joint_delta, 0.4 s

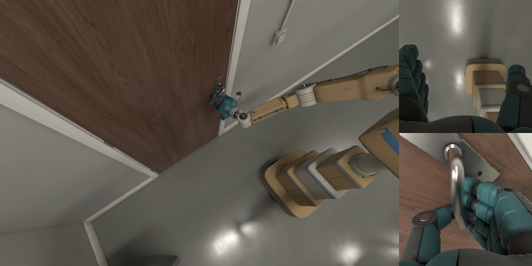R joints 9 37 59 -40 -66 -116, 430 -809 957, 9 -95 -29, -61 18 -77, 0, tips 0 -12 179, 43 3 182, 14 3 182, -14 3 182, -43 3 182. L joints 49 12 55 14 -103 97, 654 240 995, 0 0 -100, 0 -100 0, 156, tips 0 97 180, 43 -93 183, 14 -93 183, -14 -93 183, -43 -93 183. Torso joints 680. Camera 826 -314 1934, -18 -33 -93, -83 56 -4

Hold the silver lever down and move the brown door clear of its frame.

R519432542453384492500t500518491i500494497m500494497r500494497l500494497 L500501501501500500500
